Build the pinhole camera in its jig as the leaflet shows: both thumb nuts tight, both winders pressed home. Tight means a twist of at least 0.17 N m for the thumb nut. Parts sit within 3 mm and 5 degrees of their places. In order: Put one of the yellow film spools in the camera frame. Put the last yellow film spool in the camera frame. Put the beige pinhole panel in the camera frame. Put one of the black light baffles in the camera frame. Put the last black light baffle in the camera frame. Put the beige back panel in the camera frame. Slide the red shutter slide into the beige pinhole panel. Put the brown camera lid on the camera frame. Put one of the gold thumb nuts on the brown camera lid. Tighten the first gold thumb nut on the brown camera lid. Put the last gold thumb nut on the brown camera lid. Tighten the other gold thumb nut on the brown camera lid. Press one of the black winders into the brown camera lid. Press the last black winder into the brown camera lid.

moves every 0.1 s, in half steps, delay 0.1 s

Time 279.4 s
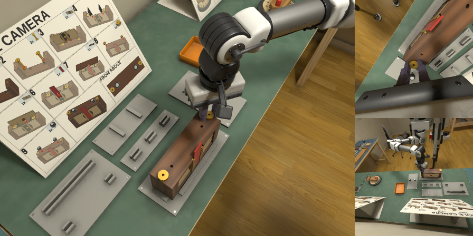C558 R519636336500600500403500477019e604584368

R498500500500596500500e504462487
R498500500500594500500
R500500500500594500500e501486494
R500500500500594500500e500504500
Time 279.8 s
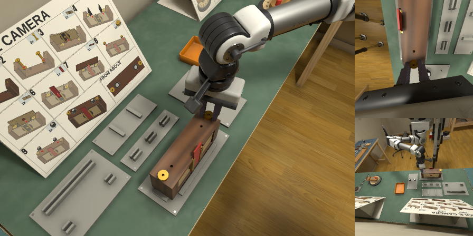C558 R519636336500600500414500550019e605576365

R500500500500594500500
R500498500500594500500e498504502
R500500500500596500500e499506504
R498500500500596500500
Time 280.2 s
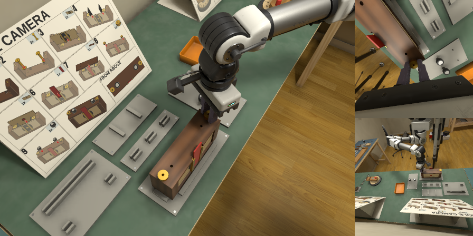C558 R519636336501600500456500590019e605577365

R498500500500592500500e498504500
R498500500500578500500e499514504
R498500500500560500500
R498500500500542502500
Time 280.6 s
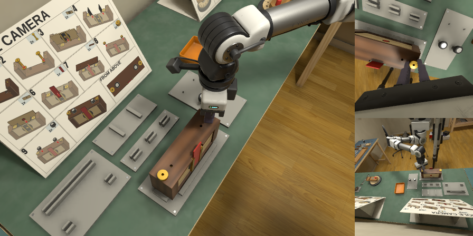C558 R519636336501600499514500599019e604578366

R500500500502528502500
R500500502500516500500
hold
hold
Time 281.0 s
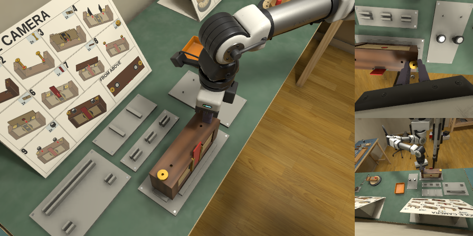C558 R519636336501600499532500595019e605576365

hold
R500500500502516500500
R500502500502534500500e500496498
R500502500500554500500e499516504
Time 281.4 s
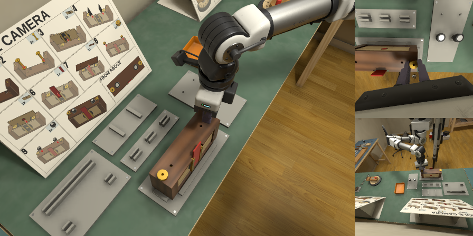C558 R519636336501600500538500592019e605575365

R500504500500568500500
R500504500500576500500e500492498
R500504500500578500500e500502502
R500504500500578500500e499514504
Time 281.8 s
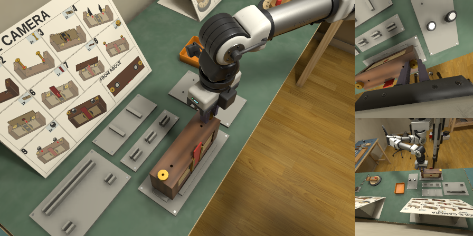C558 R520636335500600500576500564019e605576365

R500502500500578500500
R500502502500578500500e501490496
R500502502500576500500e499510504
R500502502500566500500
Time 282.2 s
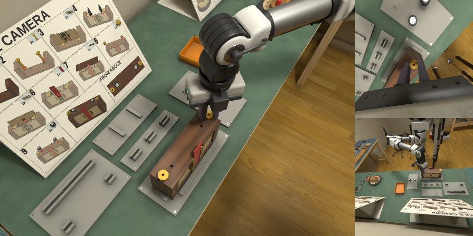C558 R519636335500600500599500515019e605576365

R500502502500552500500e498502500
R500502502500538500500
R500502502500528500500
R500502502500518500500
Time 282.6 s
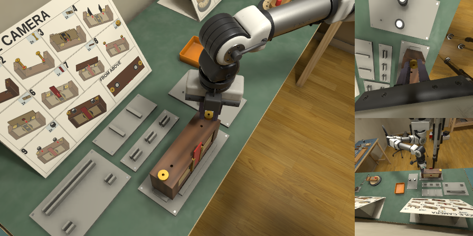C558 R519636335500600499598500482019e605577366

hold
hold
R500502502500502498514
R500502502500502498512
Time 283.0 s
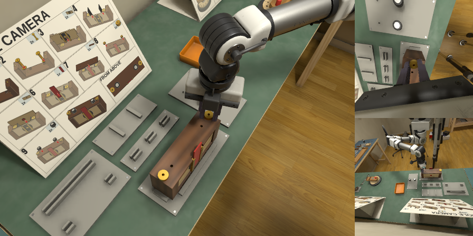C558 R519636335500600499597500477019e605576365

R500502502500500500500
hold
hold
hold
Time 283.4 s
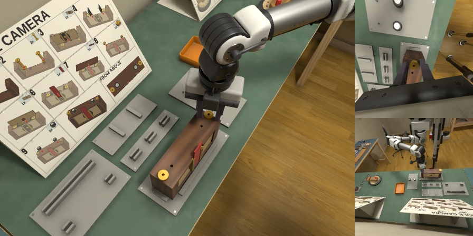C558 R519636336500600499597500477031e605576365

hold
hold
R500492500
R500482500500500500504
R501472504
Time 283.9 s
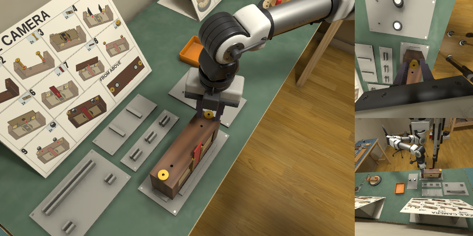C558 R519635336500600499597500477031e605576365

R501468510500502500505
R499476522500504500500
R497488537500504500504
R497500553500506500500
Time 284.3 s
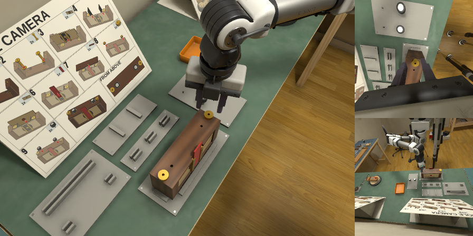C558 R519630339500600499597500475038e606574364

R499504565500508500500
R497506569500508500500
R497506567500508500500
R498518559502508500500
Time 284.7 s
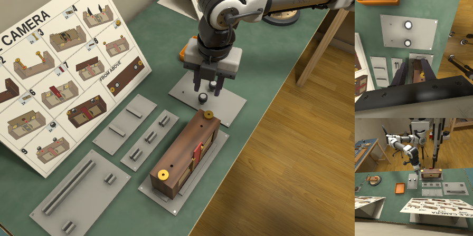C558 R519630352500600499595500470037e608575365

R500532548502506500505
R500548530
R500558514
R500560502e501534510
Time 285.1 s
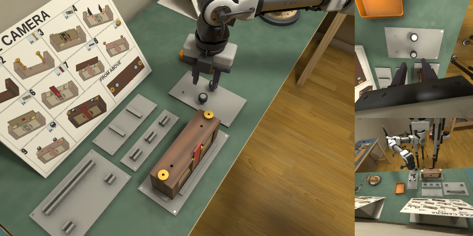C558 R519638360500600499594500467037e609579366

R502554500500500500505
R502540500500500500497
R502526500
R500512500
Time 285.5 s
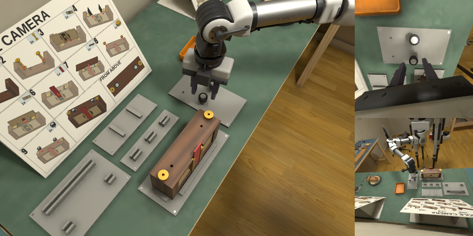C558 R519648360500600499594500467042e609584368

hold
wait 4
R500504500500500500503
R500510500500500500495
R498514502
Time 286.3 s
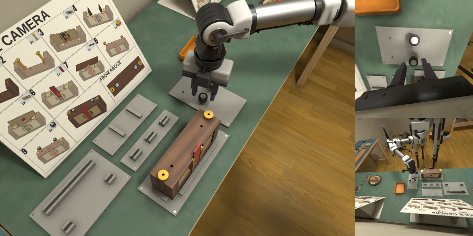C558 R519649361500600500594500467040e609585368

R498516502500500500491
R498514502
R500510500
hold
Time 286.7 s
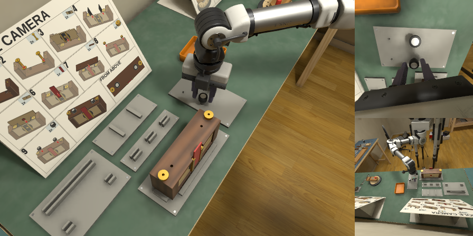C558 R519652361500600499594500467034e608587368

R500502500
R500500500500502500466
hold
R500500500500500500500
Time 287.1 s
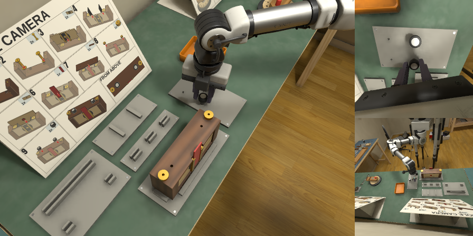C558 R519653361500600500594500467024e608587368

hold
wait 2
R500492500
R498484498
R498476498
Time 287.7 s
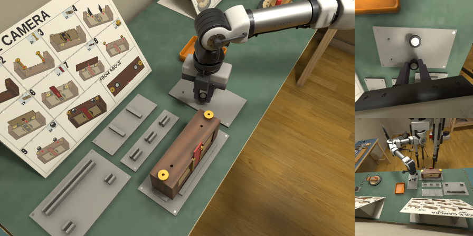C558 R519652361500600499594500467023e608587368

R500470498
R500464498
R500458500
R500448500
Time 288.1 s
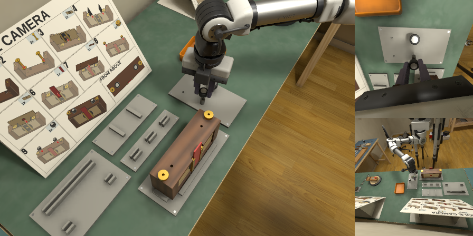C558 R519645361500600500594500467023e608584368

R500438498
R500434498
R499436496
R496446484
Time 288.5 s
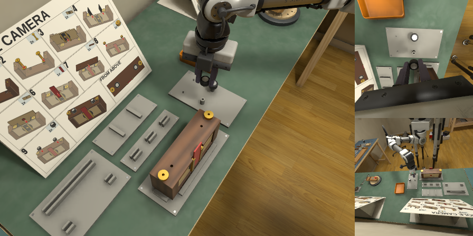C558 R519631360500600500594500467023e608576365

R488456471
R482474456
R478488442
R476498431e466500499
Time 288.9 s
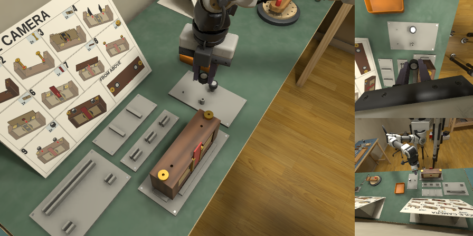C558 R515625352500600500594500467023e604572364

R473500419e454524506
R468502410
R463500402e437502494
R464500398
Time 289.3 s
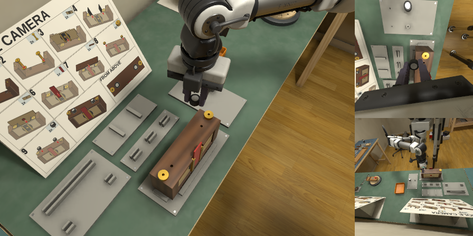C558 R510625336500600500594500466023e597574364

R466502400
R469502407
R471500417
R475500433
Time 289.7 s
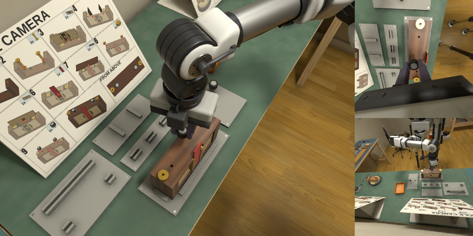C558 R503625316500600500594500467023e583571360

R479502448
R485508462
R490514471
R496518482
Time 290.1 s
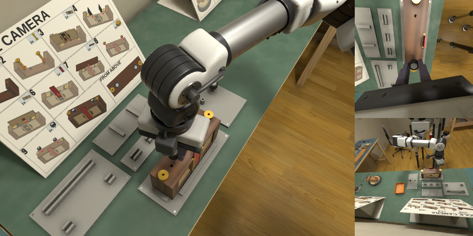C558 R499626305500600500594500467023e573570356

R497518494e492514503
hold
R500504500
hold
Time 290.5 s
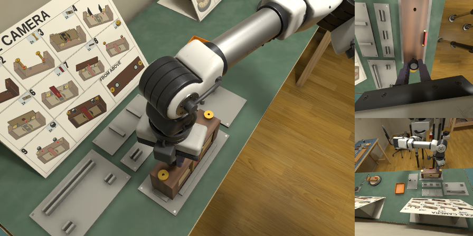C558 R498629304500600499594500466023e572572357

hold
R498504500
R498508500
R498510500
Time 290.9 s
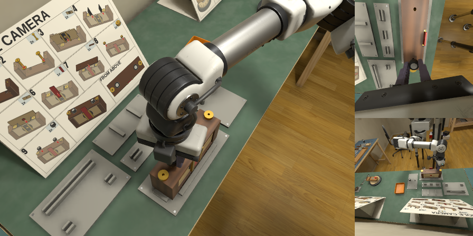C558 R498630304500600500594500467023e572572357

R500510500
hold
hold
R500500502
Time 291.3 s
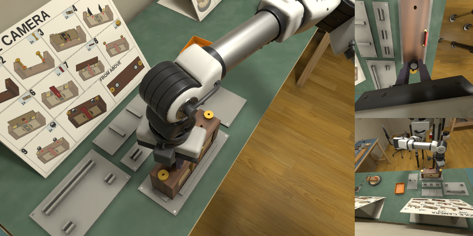C558 R498631304500600499594500467023e572572357

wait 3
R498502500
R498506500
R498506500
R500506500
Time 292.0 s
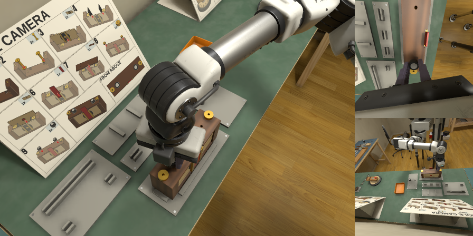C558 R498632305500600499594500467023e572573357

R500506500
R500508500
R500506500
R500506500
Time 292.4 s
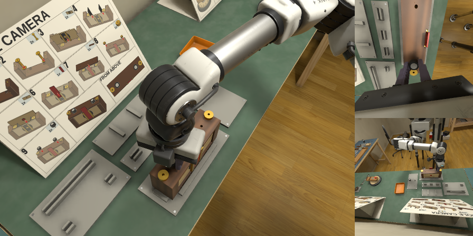C558 R498633305500600500594500467023e571573357

hold
hold
hold
R500502500
R500506498
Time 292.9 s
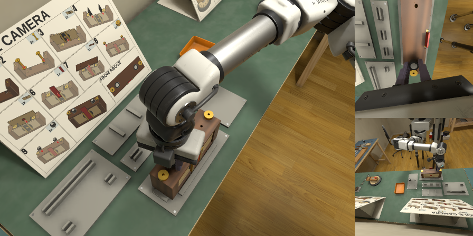C558 R498634305500600500594500467023e571574357

R500506500
R500506500
R500506502
R500506500
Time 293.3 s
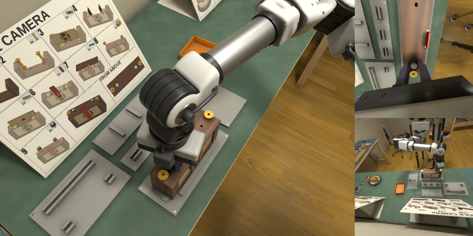C558 R498635305500600499594500467023e571574357

R498506500
R500506500
hold
hold
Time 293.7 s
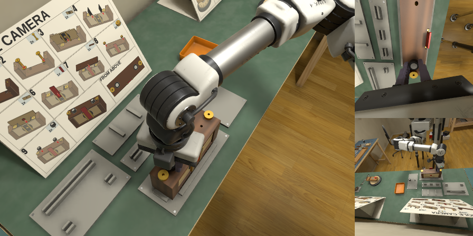C558 R498636305500600499594500467023e571574357

hold
R498506502
R498508502
R498510502
R500512502
R500514502
R500516502
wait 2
R498514502
R498510502
R500506502
R500502502
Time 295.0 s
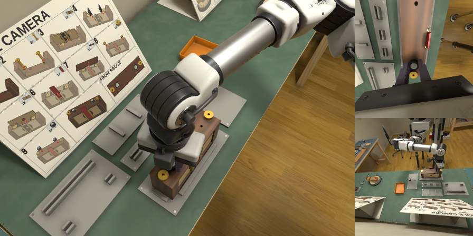C558 R498636305500600499594500467023e571574357

R500498502
R500496502
hold
R500496500
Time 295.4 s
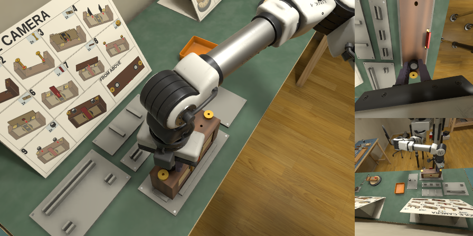C558 R498636305500600499594500467023e572574358

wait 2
R500498500
R500500500
R500502500
R500504498
hold
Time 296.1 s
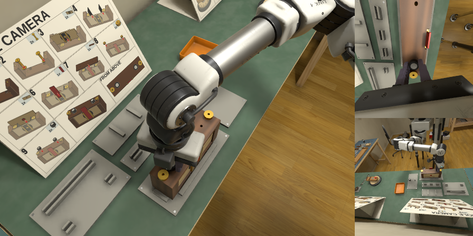C558 R498636305500600500594500467023e571574357

hold
R500504500500500500515
R500504500500500500511
hold
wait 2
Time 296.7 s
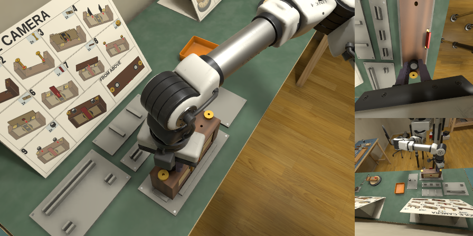C558 R498636305500600500594500467030e571574357

hold
hold
hold
R500492500
R500484500500500500504
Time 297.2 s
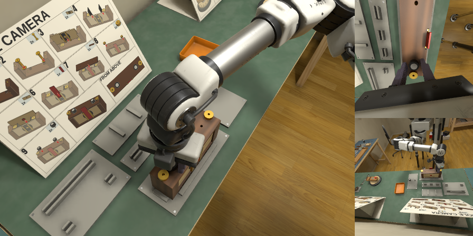C558 R498636304500600500594500467034e571574357

R500472500
R500466500
R503466510
R509472521500500500505
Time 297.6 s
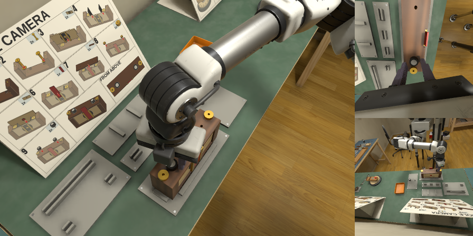C558 R498630305500600500594500467036e572572357

R515486534
R520496544
R524502557e543514522
R527500569
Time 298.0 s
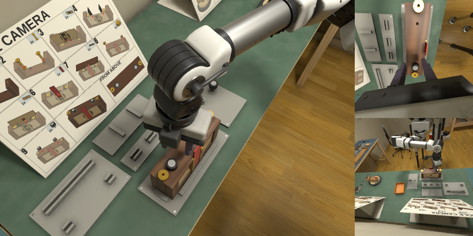C558 R502628314500600500594500467039e580572360

R531502583500500500503
R537504592
R539504598500500500495
R542502599500500500496
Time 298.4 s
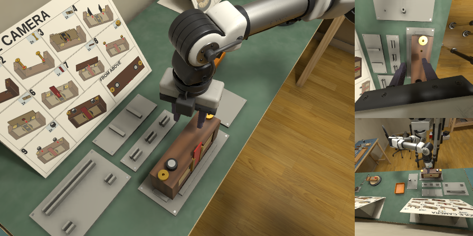C558 R509628332500600499594500467042e594575364

R542504599e566522513
R542504599500500500507
R541504595
R540502589
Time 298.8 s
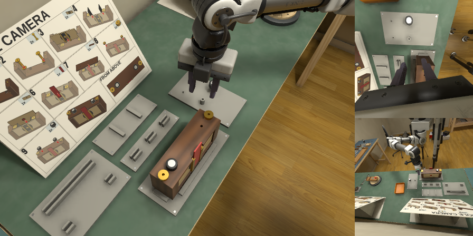C558 R518629353499600499594500467039e607579366

R535504578
R529510567
R524524557
R521538552
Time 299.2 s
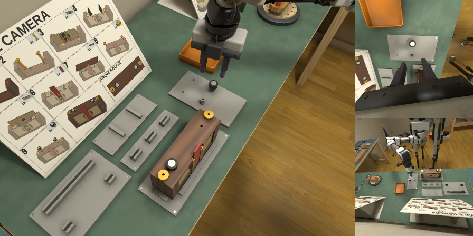C558 R524631367499600499594500467039e614582367

R514554532
R508562515
R503560504
R500550502e501528506
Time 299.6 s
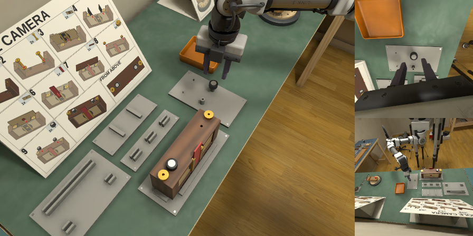C558 R526642372500600499594500467039e617586367

R500536500
R500522500
R500510500
hold
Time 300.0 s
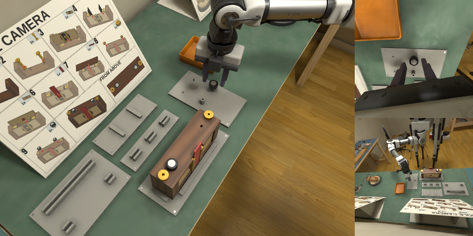C558 R527648372500600499594500467039e617591368

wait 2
R500504500500500500503
R500510500500500500496
R500514500
R500516500500500500493
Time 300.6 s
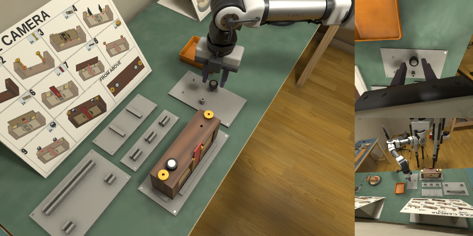C558 R527650372500600499594500467042e617591368

R500516500
R500512500
R500506500
hold
